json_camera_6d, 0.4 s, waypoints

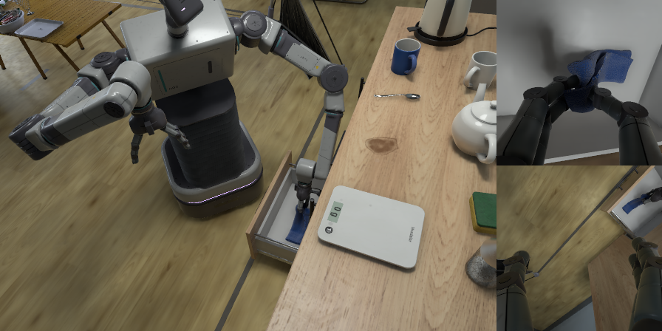R -247 -43 1007, 11 65 75, 93 -33 14, 126, tips 0 -75 146, 12 74 147, -12 74 147. L 246 192 1616, 4 76 65, -43 60 -68, 1, tips 0 15 145, 12 -4 147, -12 -2 146. Camera 1576, -12 -65 -75
{"right": {"position": [-0.247, -0.043, 1.007], "rotation": [-0.342, -0.686, 0.643, 0.933, -0.330, 0.144], "gripper": 0.126, "thumb": [0.000, -0.075, 0.146], "index": [0.012, 0.074, 0.147], "middle": [-0.012, 0.074, 0.147]}, "left": {"position": [0.246, 0.192, 1.616], "rotation": [0.903, 0.249, -0.350, -0.428, 0.599, -0.677], "gripper": 0.001, "thumb": [0.000, 0.015, 0.145], "index": [0.012, -0.004, 0.147], "middle": [-0.012, -0.002, 0.146]}}

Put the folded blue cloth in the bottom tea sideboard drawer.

{"right": {"position": [-0.247, -0.042, 1.008], "rotation": [-0.342, -0.686, 0.642, 0.933, -0.329, 0.145], "gripper": 0.126, "thumb": [0.000, -0.075, 0.146], "index": [0.012, 0.074, 0.147], "middle": [-0.012, 0.074, 0.147]}, "left": {"position": [0.267, 0.196, 1.672], "rotation": [0.902, 0.250, -0.353, -0.431, 0.596, -0.677], "gripper": 0.000, "thumb": [0.000, -0.012, 0.130], "index": [0.012, 0.018, 0.135], "middle": [-0.012, 0.018, 0.135]}}
